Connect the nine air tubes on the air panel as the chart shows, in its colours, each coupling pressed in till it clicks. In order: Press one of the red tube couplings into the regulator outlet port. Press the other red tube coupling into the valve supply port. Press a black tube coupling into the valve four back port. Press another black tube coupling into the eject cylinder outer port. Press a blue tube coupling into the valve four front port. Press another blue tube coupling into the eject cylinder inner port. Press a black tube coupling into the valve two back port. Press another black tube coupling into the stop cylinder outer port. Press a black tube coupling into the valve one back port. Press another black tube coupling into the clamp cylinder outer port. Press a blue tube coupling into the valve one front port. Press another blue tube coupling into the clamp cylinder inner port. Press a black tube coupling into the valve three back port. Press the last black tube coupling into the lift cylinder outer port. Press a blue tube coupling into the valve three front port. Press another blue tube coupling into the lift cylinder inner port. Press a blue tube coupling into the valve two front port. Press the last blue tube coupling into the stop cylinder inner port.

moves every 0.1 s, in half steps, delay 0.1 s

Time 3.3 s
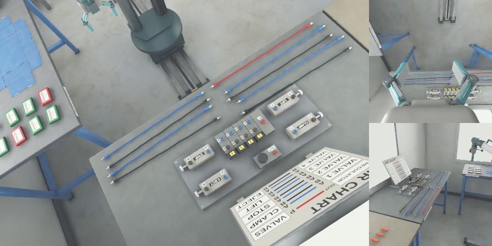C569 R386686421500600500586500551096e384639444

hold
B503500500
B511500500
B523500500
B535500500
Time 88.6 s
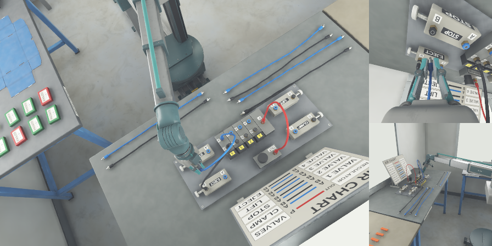C569 R470739284526591468560511580012e450688326

R601502480486518459500
R591516475489516465500
R570524475492510475500
R547526478
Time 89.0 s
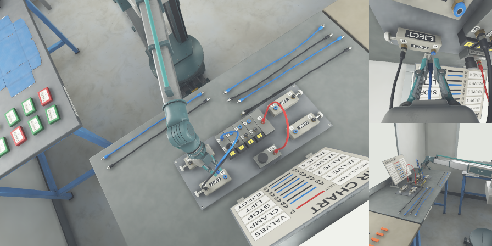C569 R486740281541581459569502573012e456693329

R525518486
hold
hold
hold
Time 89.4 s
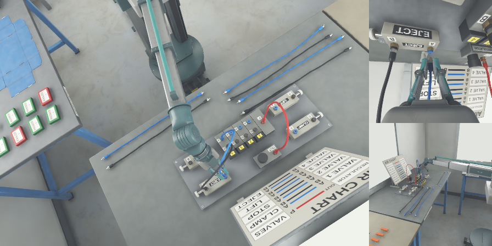C569 R490742279544579457570500572012e459697328

R500500500
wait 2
R500506500
R500514500
R500520500
R500522500
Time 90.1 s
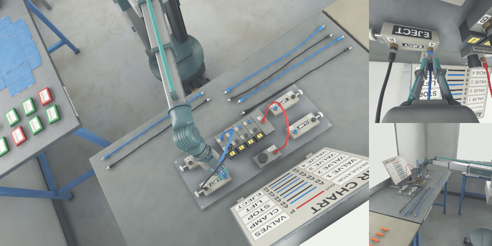C569 R490743279544579457570500572012e459698328

R500522500
R502524499
R503526497
R503530497
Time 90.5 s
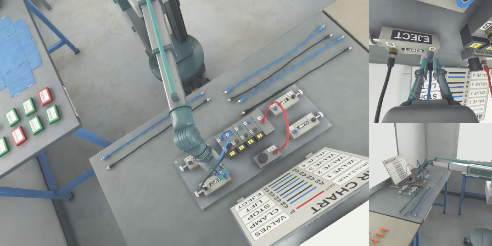C569 R490746279544579457570500572012e459701328

R503528497
hold
R502510499
R500502500
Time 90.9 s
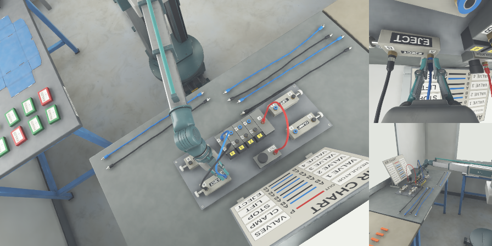C569 R490747279545578456570500572012e459703328

R500500500
R500498500
R500496500
hold
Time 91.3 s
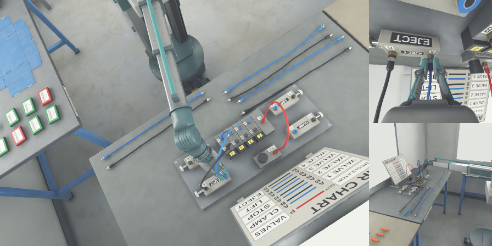C569 R490747279544579457570500572012e459702328

hold
hold
R498496501500500500514
R498496501500500500509
hold
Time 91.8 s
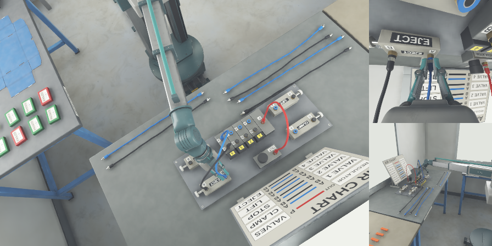C569 R490747279544579457570500572012e459702327

hold
R500502500
hold
R498500501
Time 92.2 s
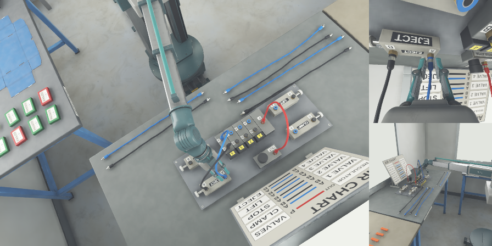C569 R490747279544579457570500572021e459701328

R495494507
R487488516502502499500
R473478533507506499500
R462472551516512497500
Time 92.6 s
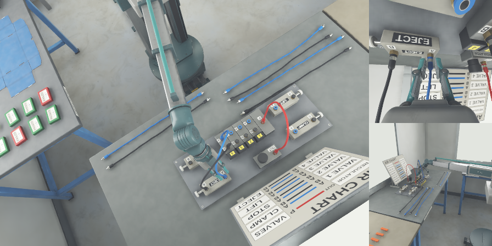C569 R489746280544579457570499571021e458701328

R456474563526520496500
R459480569535526494500
R466488568540530495500
R472494563542530494500
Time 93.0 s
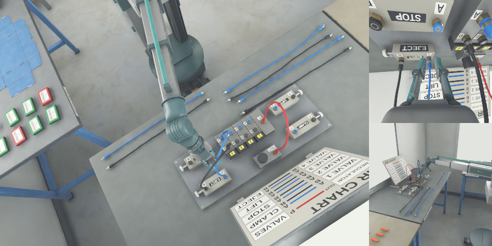C569 R483742290542583464577489563021e454696334

R478500558543532495500
R481504555545532494500
R484506555545532494500
R482506557545532494500
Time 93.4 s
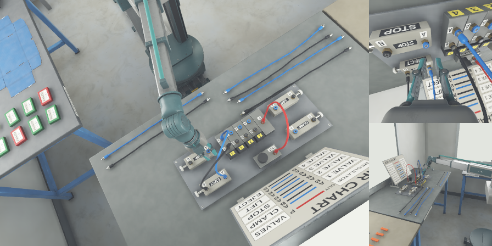C569 R479742299539589477586474545021e452692336

R482506557545532494500
R481506558546532495500
R482504560546530495500
R482504560546530495500
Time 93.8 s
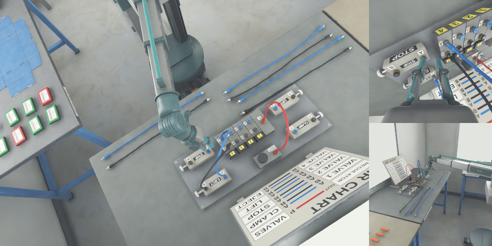C569 R476743308539592491590463522021e449692337

R481502561543530495500
R481504561543532495500
R481502561543532495500
R481504561546532495500
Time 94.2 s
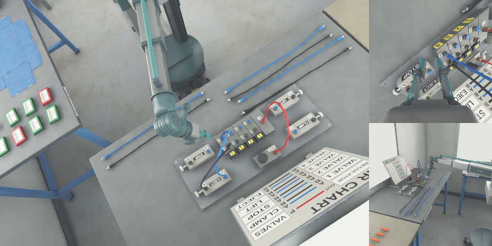C569 R473743317541591506591459498021e446692338

R481502561546532495500
R479504562546530495500
R479504562544530497500
R481504561544530497500
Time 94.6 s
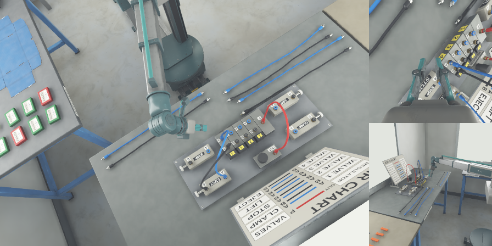C569 R470744326546587520587460472021e441695339

R482504560544532497500
R484504561546532495500
R482506560546532495500
R482506560546530495500
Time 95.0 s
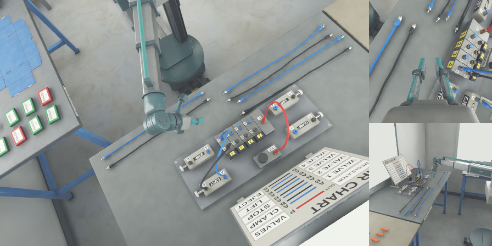C569 R468745336552580531580468449021e436698342

R482508557544530497500
R485508557544530497500
R485512557544530497500
R487516556544530497500
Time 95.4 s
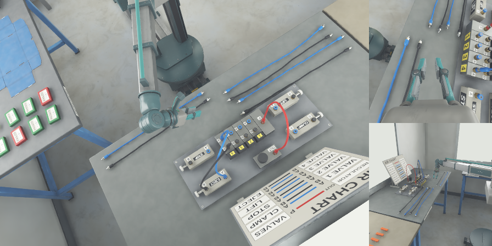C569 R465746345559570540570481431021e430704346

R490522553541528496500
R493526548534524497500
R500530537524518498500
R502530524517512499500
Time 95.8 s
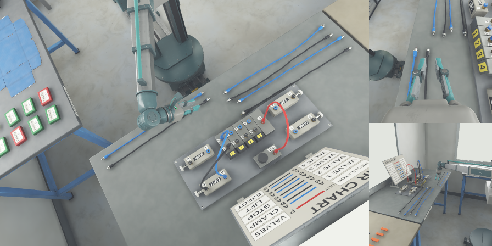C569 R463749353566560545558496419021e424712351

R504522515
hold
R500504503500500500500
hold
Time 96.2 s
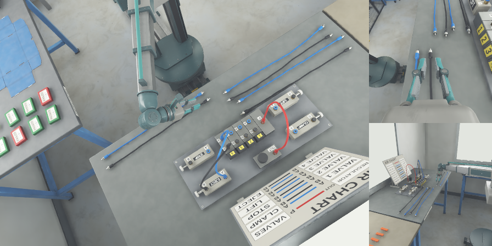C569 R464752355568557545555500417021e423717354

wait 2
R505502503
R515506508
R528512518
R540518526
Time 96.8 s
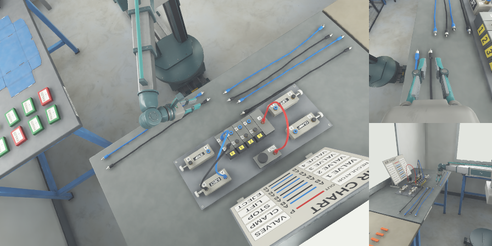C569 R465753356568557545555500417021e424717355

R544526531500502500500
R547532531
R536534524
R525534518
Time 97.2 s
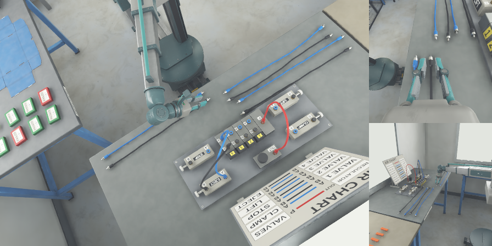C569 R471757360569557545555500416021e429720359

R516528510
R510522505
R504514502
hold
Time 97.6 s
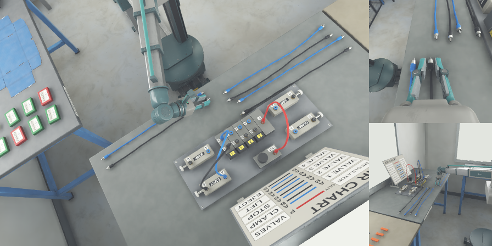C569 R474761362569557545555500416021e432724361

hold
R500504500498500501490
R500504500498500501490
R500504500498500501490
R500504497500500500482
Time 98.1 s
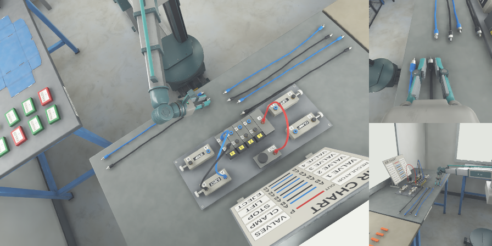C569 R474761362569557545555500416018e432725361

hold
hold
hold
hold
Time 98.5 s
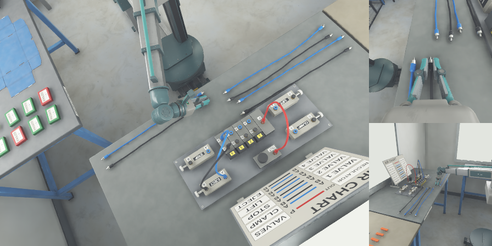C569 R474761362569557545555500416012e432725361

R502498499498500501500
R502488499497500503500
R506474495493498504500
R512456490484492506500
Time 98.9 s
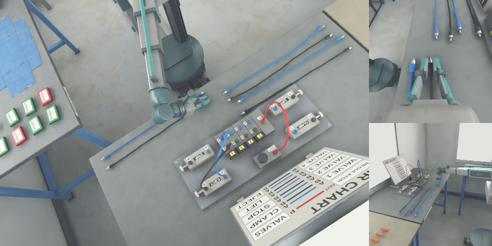C569 R474761362568558545555500416012e432724361

R519452482477486509500
R528452474466480513500
R532462470460476515500
R535470467459474516500
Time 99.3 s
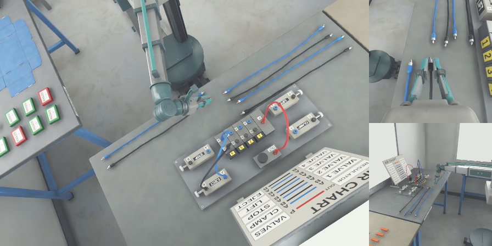C569 R477754359562567541561492421012e437715360

R534478469459474516500
R534482469459474516500
R528488474466478513500
hold
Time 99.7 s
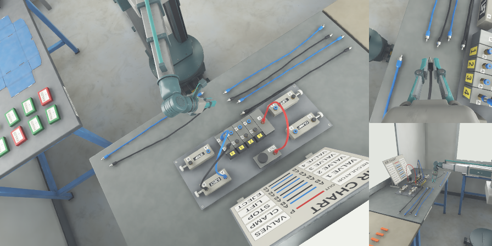C569 R483750354551580533572482434012e447705360

R508496491488494505500
hold
hold
hold
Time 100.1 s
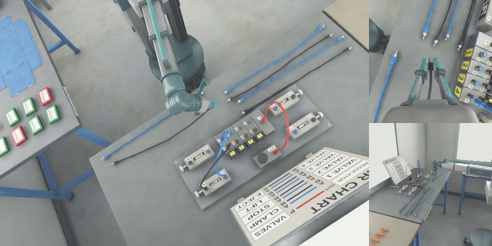C569 R484749353547583529576479438012e451702360

hold
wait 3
R509498492490492503500
R520494483478484508500
R529490473466478513500
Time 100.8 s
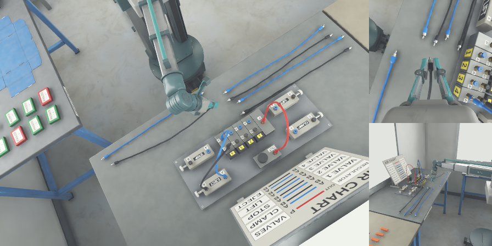C569 R485749352546584528577478440012e452701361

R534488469459476516500
R536486465456474516500
R537484463455472517500
R540482461455472517500
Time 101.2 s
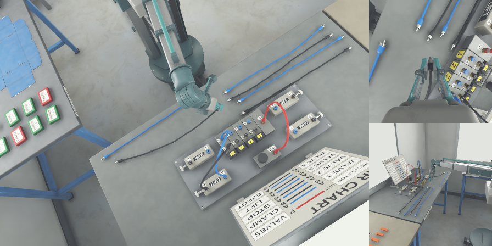C569 R490748348536592515586474455012e460696362

R540480461455472517500
R541480462456472516500
R541480462456472516500
R539478462456472516500
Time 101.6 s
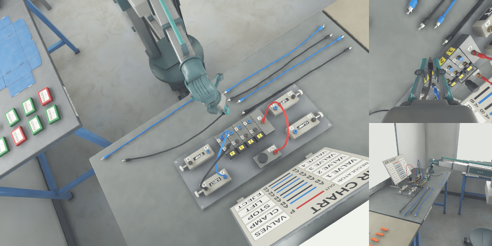C569 R496745342527596497593473475012e470691366

R539478462455474517500
R539478462455474517500
R540478464456472519500
R539480462457472518500
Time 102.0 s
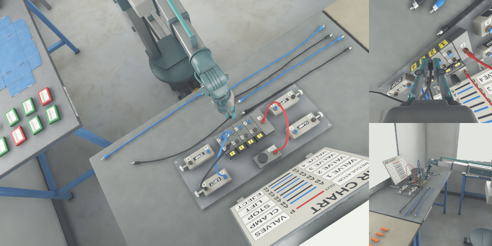C569 R502741336520595478598479495012e479689370

R540482461457472518500
R542486457456472516500
R544492453456472516500
R540504448460474515500
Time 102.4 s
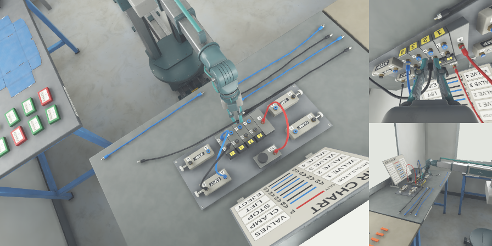C569 R508739330516590459598489514012e487689374

R537514445466478513500
R528520453477486509500
R522522463484492506500
R510516478493496504500
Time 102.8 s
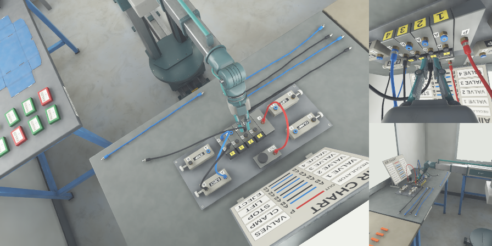C569 R514741322516583446597499526012e492693374

hold
hold
hold
hold
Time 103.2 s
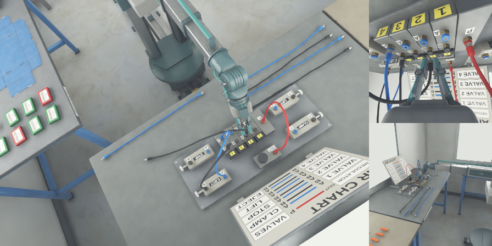C569 R515742320515582445596500527012e494696373

hold
hold
hold
hold
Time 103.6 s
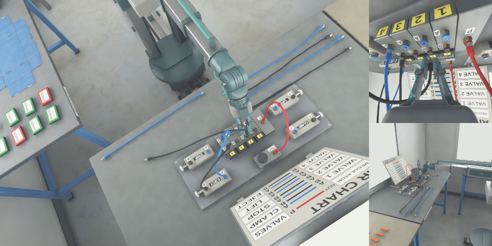C569 R515742320515582445596500527012e494696373

hold
R500508500
R500514500
R500520497
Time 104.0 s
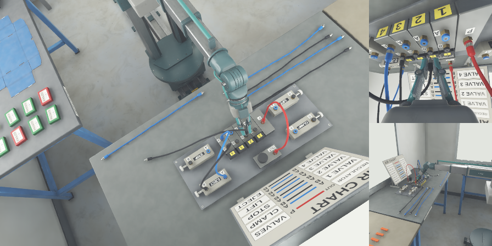C569 R515743320515582445596500527012e494696373

R500520497
R500522497
R500524497
R500528497
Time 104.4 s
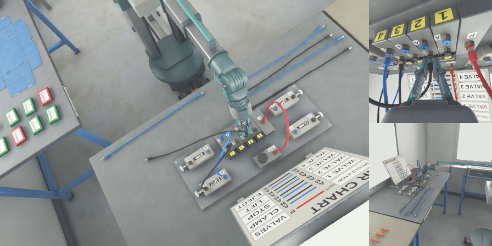C569 R515745320515582445596500527012e494699373

R502532496
hold
hold
R500512497
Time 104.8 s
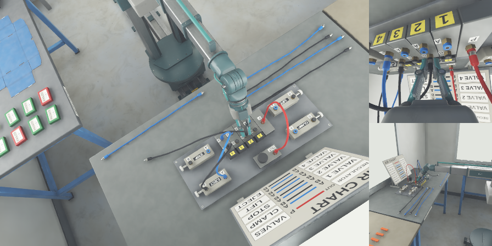C569 R515747320516581444596500527012e494701373

R502504499
R500500500
R500498500
hold
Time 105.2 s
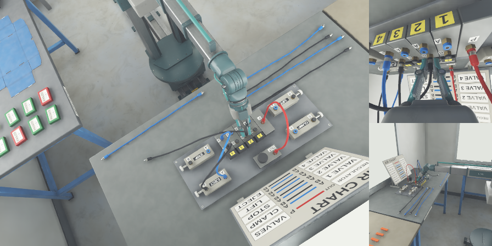C569 R515747320516581444596500527012e494701373

hold
R500498500
hold
R500496500
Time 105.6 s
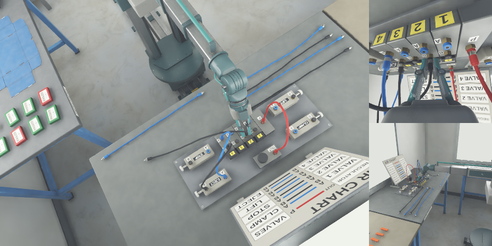C569 R515747320515582445596500527012e494700373

hold
hold
R500496500500500500514
R500496500499500498509
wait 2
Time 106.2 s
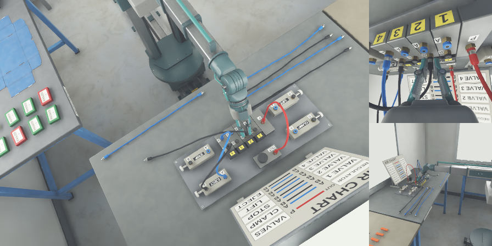C569 R515747319516582445596500527017e494700373

hold
hold
R498498507
R496492514501500502500
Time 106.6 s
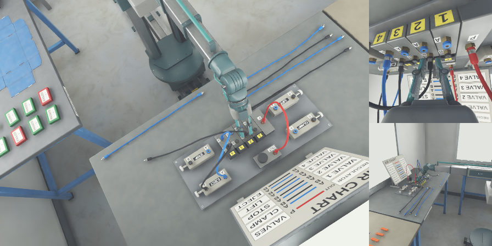C569 R515747320516582444596500527021e493700373

R485482526502496506500
R469472537506492510500
R451468541510486518500
R433472536514480525500
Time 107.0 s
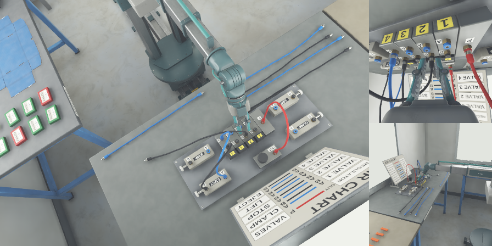C569 R512744323514583446596502529021e492698375

R426478524517474533500
R422488511520470536500
R422494501521468537500
R421498493521468537500
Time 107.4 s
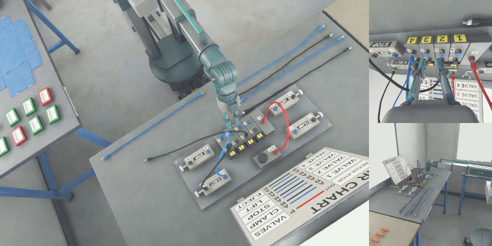C569 R501741327507589455589515543021e486692376

R418500490522470539500
R420500489522470539500
R419502488522470539500
R419502485522470539500
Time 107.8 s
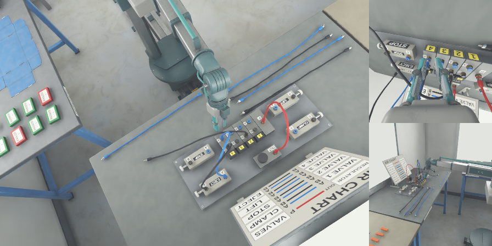C569 R488740326495594466577526559021e481689369

R418502483522468539500
R418502480521468537500
R418502480521470537500
R417502479521470537500
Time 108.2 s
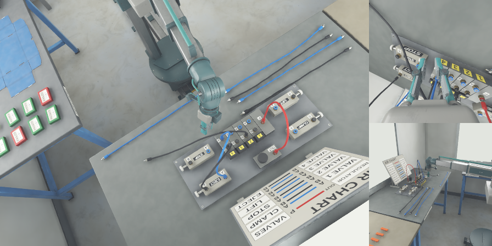C569 R476741323481595474559532574021e478688361

R417502479522470539500
R415504477522470539500
R417504476522470539500
R418506475522470539500
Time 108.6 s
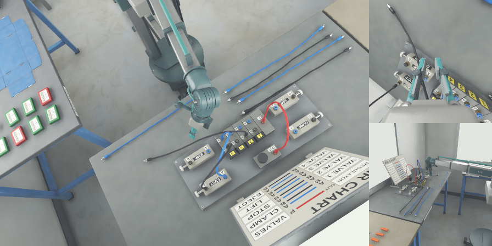C569 R463741320466592481540533586021e474690355

R419506472524470537500
R420508471524470537500
R422510469524470537500
R424510470522468539500
